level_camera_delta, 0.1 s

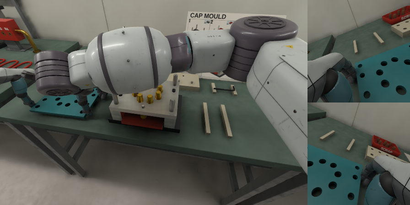R -240 389 395, -16 99 5, 27 0 96, 79, tips 9 11 152, 25 115 154, 8 106 154. L -465 387 430, 17 99 -1, -2 -1 -100, 79, tips 10 -12 152, 25 -117 153, 8 -106 154. Base. Camera 412, 0 70 72, 100 0 0

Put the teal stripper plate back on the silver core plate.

R490491499502496513498t513500502i508497501m501499500 L514492498499504487499t511502501i509506501m501500500 B500500500
